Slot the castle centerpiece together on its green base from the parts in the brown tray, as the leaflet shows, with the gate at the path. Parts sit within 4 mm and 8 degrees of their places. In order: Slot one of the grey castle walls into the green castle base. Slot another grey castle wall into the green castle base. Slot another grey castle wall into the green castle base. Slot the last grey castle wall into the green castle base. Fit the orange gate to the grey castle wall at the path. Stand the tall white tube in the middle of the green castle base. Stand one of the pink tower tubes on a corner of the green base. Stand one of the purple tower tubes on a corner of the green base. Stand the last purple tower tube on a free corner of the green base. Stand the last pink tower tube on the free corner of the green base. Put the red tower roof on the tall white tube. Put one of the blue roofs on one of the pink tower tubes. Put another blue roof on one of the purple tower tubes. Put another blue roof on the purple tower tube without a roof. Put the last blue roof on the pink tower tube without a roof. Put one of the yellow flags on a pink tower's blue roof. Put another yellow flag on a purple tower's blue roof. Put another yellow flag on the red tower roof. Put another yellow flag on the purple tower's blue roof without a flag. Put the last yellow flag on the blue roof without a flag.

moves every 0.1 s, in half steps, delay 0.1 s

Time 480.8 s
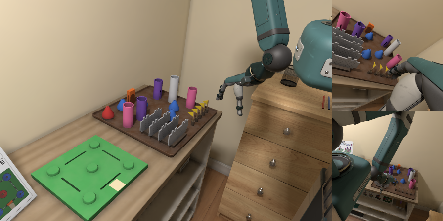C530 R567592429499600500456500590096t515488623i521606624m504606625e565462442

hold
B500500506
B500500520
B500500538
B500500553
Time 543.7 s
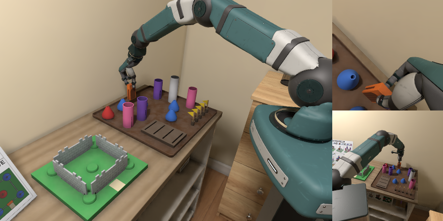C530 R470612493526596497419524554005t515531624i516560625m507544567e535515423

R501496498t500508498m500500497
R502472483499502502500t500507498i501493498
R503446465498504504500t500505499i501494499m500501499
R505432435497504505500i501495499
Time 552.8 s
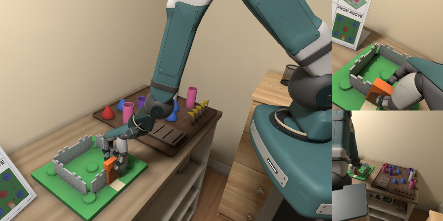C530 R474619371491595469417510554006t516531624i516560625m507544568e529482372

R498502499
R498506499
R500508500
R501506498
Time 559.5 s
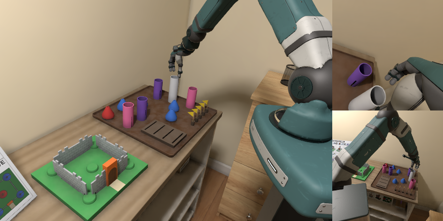C530 R521596508501600500458500591064t515507624i521587625m504586625e564485422

R501520503
R501542503
R499550502
R500544500
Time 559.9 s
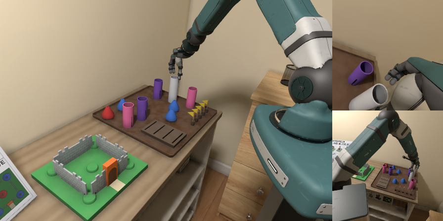C530 R522600508501600501458500591064t515507624i521587625m504586625e563488424

R500528500
R500514500
hold
hold
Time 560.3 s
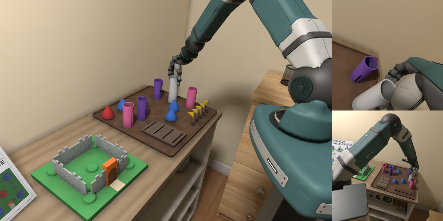C530 R521606508501600501458500591064t515507624i521587625m504586625e562491427

Rt500506500i500495500m500495500
hold
Rt500506500i500495500m500495500
Rt500505500i500495500m500495500
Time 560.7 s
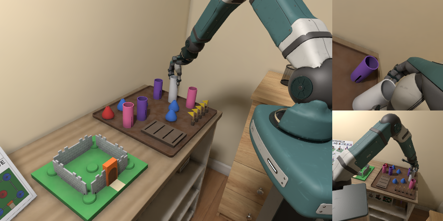C530 R521606508501600501458500591054t515513624i521582625m504581625e562491427

Ri500495500m500495500
Rt500504500i500495500m500495500
Rt500504500i500495500m500495500
Rt500504500i500495500m500495500
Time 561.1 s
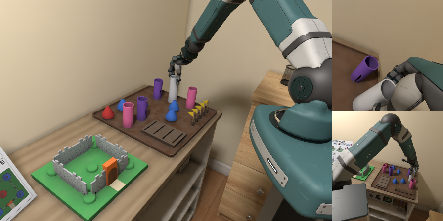C530 R521606508501600501458500591043t515518624i521576625m504575625e562491427

Rt500504500i500495500m500495500
Rt500499500i500499500m500495500
R501498498t499500500i500499500m500499500
R501488498t500505499i500497499
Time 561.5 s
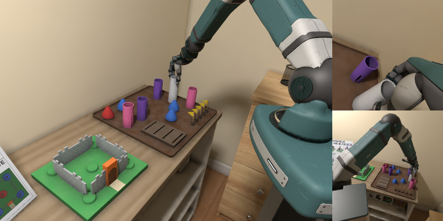C530 R521606508501600501458500591040t515517624i521573626m504571626e562491426

R500476500t500508499i500496499m500500499
R500466500t501506499i500497499
R500462500i500497500m500498500
R500474500m500498500
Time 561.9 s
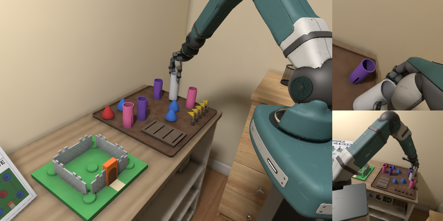C530 R522601508501600501458500591038t515519624i521573625m504572625e563489425

hold
Ri500496499
hold
R498496495500498500500
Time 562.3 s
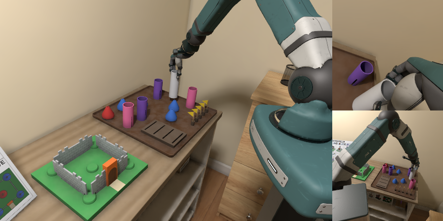C530 R521599508501600501458500591038t515519624i521572625m504572626e563487424

R485482469500494500500t500506499m500498499
R470464441500490500500
R458450417500486500500
R452444404500484500500
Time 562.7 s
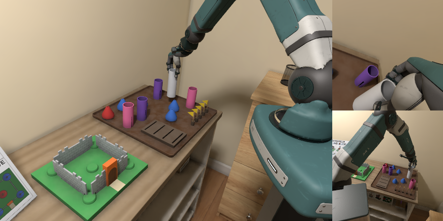C530 R517594500501600501453500588038t515519624i521572625m504571625e563483419

R445440394498482499500i499496500
R442440388498480499500
R440440382498478499500
R437442380499476502500
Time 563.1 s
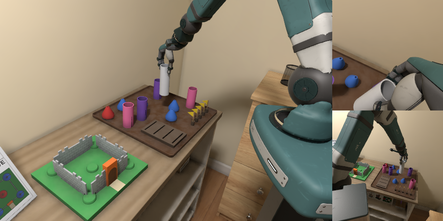C530 R507582479501600502441499581038t515519624i521572626m504571625e563472404

R436454378499476502500
R433470374497474501500
R433490371498472499500
R432504368498470499500
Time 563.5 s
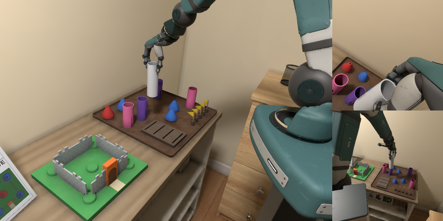C530 R493573451500600502426499567038t515519624i521572626m504571625e565464387

R430512368498470499500
R431514366497468501500
R431514366499468502500
R431516366499468502500
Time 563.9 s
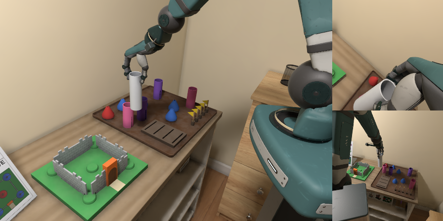C530 R479576425500600502413499549038t515519624i521572626m504571625e561463380

R431516366497468501500
R431518366497468501500
R435528368497470501500
R438540374497472501500
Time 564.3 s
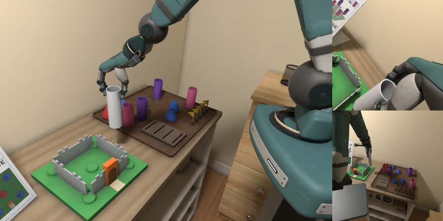C530 R466580399500600501404499529037t515519624i521572626m504571625e554465375

R446554389499476502500
R456566408499480502500
R470570437499488502500
R484566462497494501500
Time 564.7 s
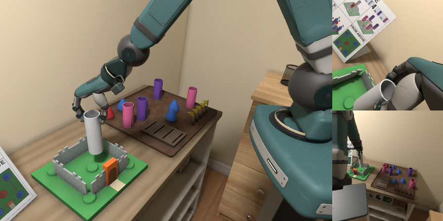C530 R457591383499600501401499515037t515519624i521572626m504571625e544470372

R493542483
R498516492500498500500
hold
hold
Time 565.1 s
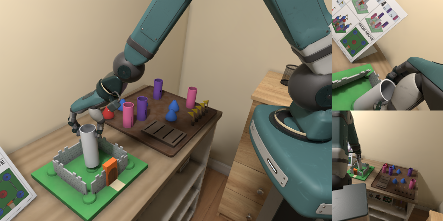C530 R456598379499600501401499513037t515519624i521572626m504571625e537475371

R501508498496506503500
R503516499492510502500
R503520499495508502500
R500518500
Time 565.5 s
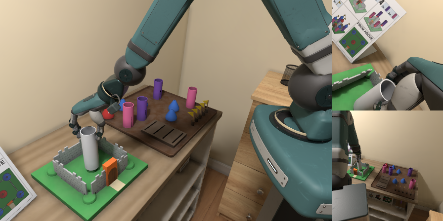C530 R456600379498600498402499518037t515519624i521572626m504571625e537476371

R500518500
R500516500
hold
hold
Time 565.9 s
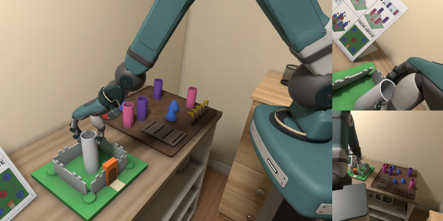C530 R456603379498600497402498518037t515519624i521572626m504571625e534478372

R502502501
hold
R500502500t500504500
Rt500501500i500499500m500499500
Rt500499500i500501500m500501500
Rt500497500i500504500m500504500
Rt500495500i500505500m500506500
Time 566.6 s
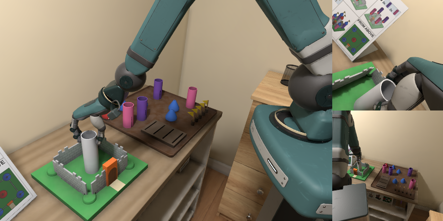C530 R456604379498600497402498518041t515518624i521574626m504573625e534478372

Rt500491500i500511500m500511500
Rt500494500i500508500m500508500
hold
hold
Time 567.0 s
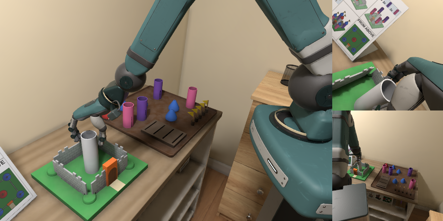C530 R456604379498600497402498518057t515511624i521583626m504583625e534478372

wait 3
R500484500
R500466500
R500448500
R500440500
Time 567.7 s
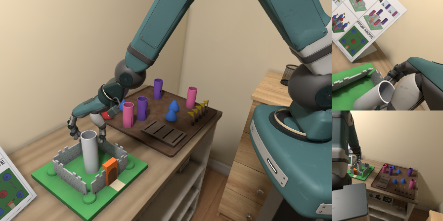C530 R456599379498600497402498518058t515510624i521584626m504583625e538474371

R500458500
hold
hold
hold
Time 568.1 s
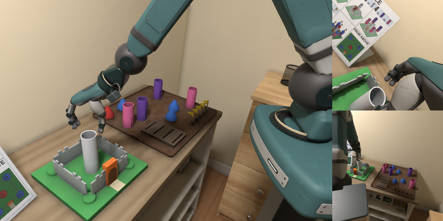C530 R456592379498600497402498518058t515510624i521584626m504583625e541472371

hold
Rt500498501i499503500m500495499
Rt500491501i498510500m500482490
Rt500484500i496517499m501464469
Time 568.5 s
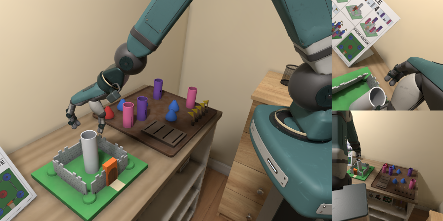C530 R456592379498600497402498518059t515509625i520586626m504580624e541472371

Rt500482498i495517498m502468460
Rt501487498i497511498m502482463
hold
hold
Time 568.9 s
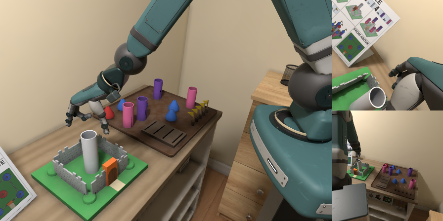C530 R456592379498600497402498518070t515490623i516605624m506544579e541472371

Rt500499500m500500497
hold
hold
R507498522486524497500t500510502i500490502
R513498543469550495500t500512501i500484501
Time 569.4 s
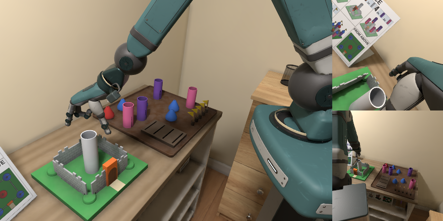C530 R456592379498600497402499519071t515488623i516605624m506543574e542472371

R518500560459570492500t500513501i500485501
R522502569456578493500t499511500i499489500
R526502575455588492500t499511500i499488500
R528502579454592493500t500511500i500489500
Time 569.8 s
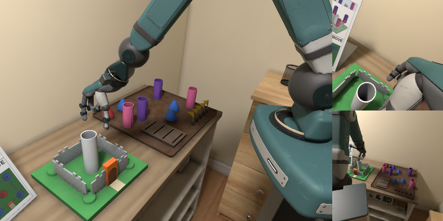C530 R460592390494595469425516564045t515504625i515586626m506543574e543472377

R530506580455596494500t500510500i500489500
R531508578458596494500t500509500i500488500
R532510576461596493500t500509500i500488500
R532512576463598494500t500509500i500494500
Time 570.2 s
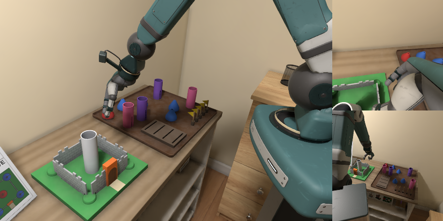C530 R465593403472584453473540587028t515515625i515573626m506543574e544472382

R533514574465598493500t500510500i500495500
R532516572468598492500t500501499i500496499
R531518569470598493500t501505498i501492498m500500498
R530520568472598492500t500502500i500498500m500501500
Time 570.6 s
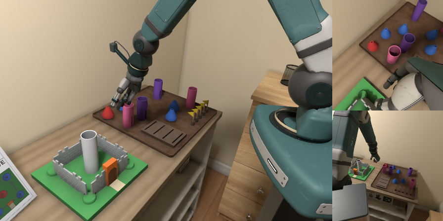C530 R470595418444574462534562571014t515525625i515565626m506543574e544474387

R528520567476598490500t500506499i500496499m500500499
R527520564479596489500t501508499i501494499m500500497
R523520560482590488500t500499500i500501500m500500501
R519520553485582490500t500499501i499506501
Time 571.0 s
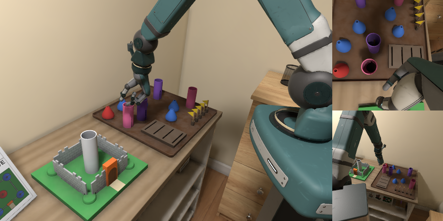C530 R475599432433574494572567519006t515530623i516559624m506543572e542478394

R516518547490570490500
R512514538491556491500
R507508522496534495500
hold
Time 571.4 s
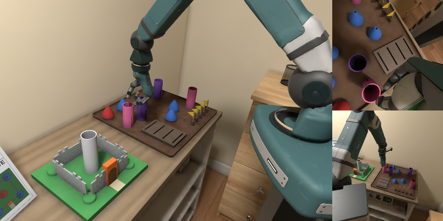C530 R479603443442579520575561475009t515529624i515564625m506544574e539483399

R500500500500502500500
hold
hold
R500520500
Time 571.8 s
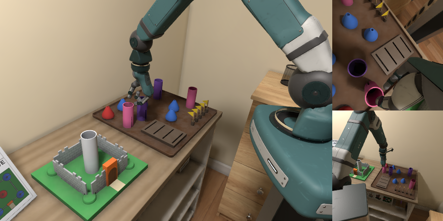C530 R480604444444580523574560470010t515529624i515564625m506544574e539484400

R500540500
R498550499
R498544499
R501528498
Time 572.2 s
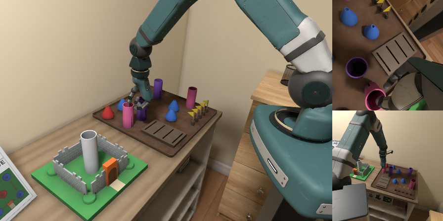C530 R479611444444580523574560470010t515529624i515564625m506544574e535489402

R500512500
R500504500
R500502500
Rt500505500i501496500
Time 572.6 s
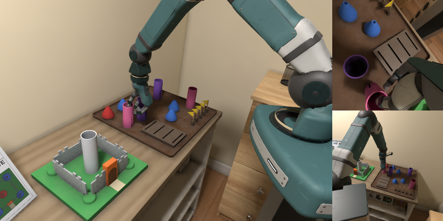C530 R479614444444580523574560470010t515529624i515564625m506544574e535490403

hold
Rt499505500i500496500
Rt500504500i500496500
Rt500504500i500496500
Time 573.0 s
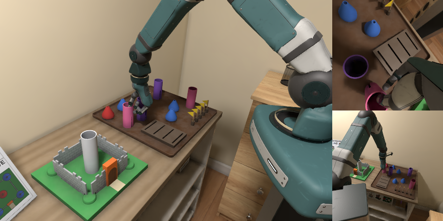C530 R479614444444580523574560470003t515534624i516561625m506544574e534490403

Rt500504500i500496500
Rt500501500i500498500
Rt500503499i500496499m500500499
R503498499t501505498i501495498m500500497
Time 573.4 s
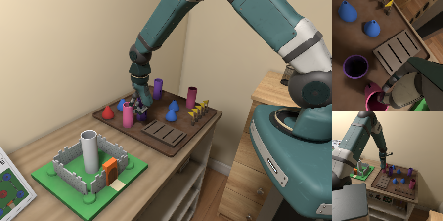C530 R479614444444580523574560470000t515536625i516558626m506544574e535490403

R514484496t501506498i501494498
R524468490m500500497
R526454489500502500500t500503499m500500497
R524450490m500500497
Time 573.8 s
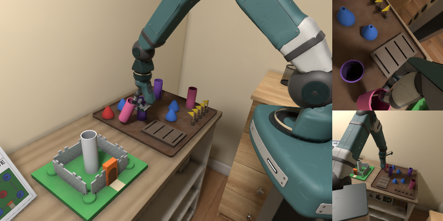C530 R483608442444580523574560470000t516540623i516554625m506544570e538484401

R514466494m500500497
Rm500500497
hold
hold
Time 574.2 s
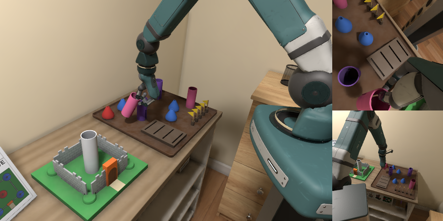C530 R485604442444580523574560469000t516540623i516554625m507544567e541481399

R500494487503476504500
R501488473505450507500
R500482462509432509500
R498482456511424508500
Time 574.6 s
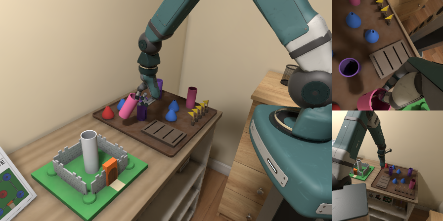C530 R485603438438578512577563488000t516540623i516554625m507544567e543479397

R495482454514416508500
R492480451517410507500
R492480448519406508500
R492482448520406506500
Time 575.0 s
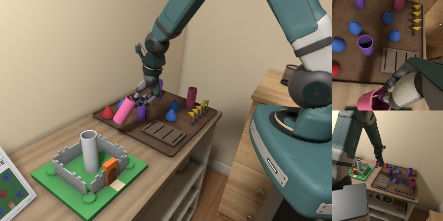C530 R484598427436574480564566540000t516540623i516554625m507544567e547474392

R490482447522406505500
R488482446525406504500
R487482443526406502500
R486482441529406502500
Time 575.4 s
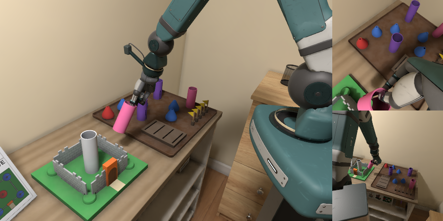C530 R482595415457579455519556581000t516540623i516554625m507544567e550470387

R485482440530404503500
R486484438533404502500
R486484436533404502500
R487486434536406501500
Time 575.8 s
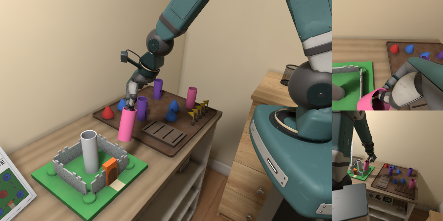C530 R481591402493590458452534581000t515540623i516554625m507544567e553467380

R488490437535412503500
R491498441533420502500
R493508449529432502500
R493514458524444502500
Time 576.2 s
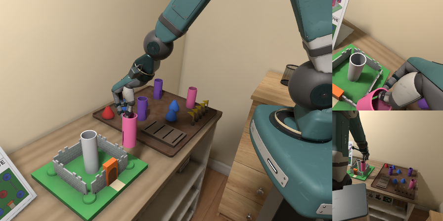C530 R480591391510598482413517546000t515540623i516554625m507544566e553466375

R496512473515468501500
R498506487504488500500
hold
R499500497
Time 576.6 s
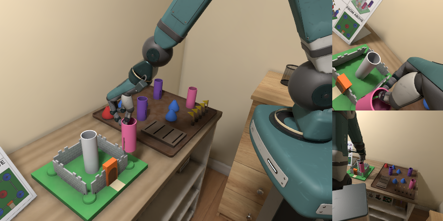C530 R479593389512599490407514534000t515540623i516554625m507544566e552466374

R499500497499500502500
hold
R501504498
R500512496
